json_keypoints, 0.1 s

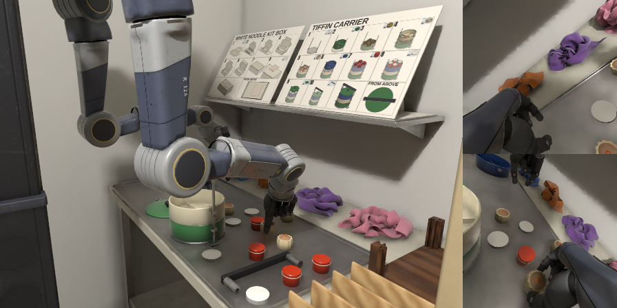R 449 -41 844, -11 13 -98, 76 64 0, 19, tips 15 23 124, 16 70 126, 7 44 69, -10 40 61, -21 40 55. L 511 221 900, 0 -1 -100, -100 -1 0, 14, tips 15 -27 125, 15 -68 125, 6 -43 74, -10 -40 66, -21 -39 59. Base. Camera -103 -690 1240, 54 81 -23, 83 -55 0
{"right": {"points": [462.5, -57.4, 962.1, 434.1, -54.0, 843.9, 464.1, -28.7, 843.9], "thumb": [15.2, 22.6, 124.2], "index": [15.8, 69.7, 125.5], "middle": [6.5, 44.0, 68.5], "ring": [-9.6, 40.4, 60.9], "little": [-20.6, 39.5, 54.9]}, "left": {"points": [510.5, 221.5, 1020.1, 493.7, 220.8, 900.1, 527.5, 220.9, 900.1], "thumb": [15.1, -26.6, 124.6], "index": [15.3, -67.6, 125.1], "middle": [5.9, -43.1, 73.9], "ring": [-9.6, -40.1, 65.8], "little": [-21.0, -39.2, 59.4]}, "base": [0.0, 0.0, 0.000]}

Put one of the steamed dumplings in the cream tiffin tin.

{"right": {"points": [448.6, -44.0, 998.1, 425.8, -36.0, 880.0, 444.2, -20.1, 880.0], "thumb": [16.3, 37.1, 121.2], "index": [17.2, 56.4, 122.3], "middle": [6.5, 44.0, 65.5], "ring": [-9.6, 40.4, 58.8], "little": [-20.6, 39.5, 53.0]}, "left": {"points": [510.4, 221.7, 1020.2, 493.7, 220.9, 900.1, 527.3, 221.0, 900.2], "thumb": [14.9, -26.2, 123.9], "index": [15.2, -67.1, 125.1], "middle": [6.2, -42.9, 73.8], "ring": [-9.7, -40.0, 65.7], "little": [-21.6, -39.2, 59.5]}, "base": [-0.2, 0.2, 0.000]}
